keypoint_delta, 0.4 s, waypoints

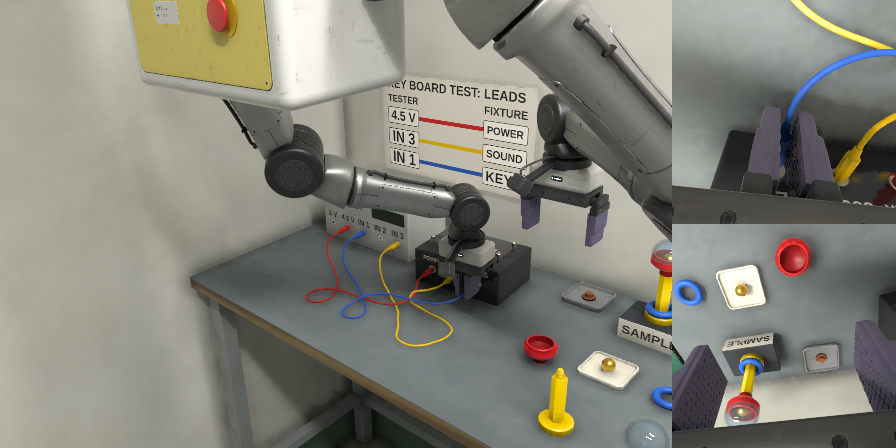R 324 405 891, 0 100 0, -69 0 72, 94. L 216 607 1075, 3 100 3, -74 0 67, 10. Camera 655, -3 39 92, 100 7 0

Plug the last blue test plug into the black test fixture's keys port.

R500500500 L505500505508501494494501507
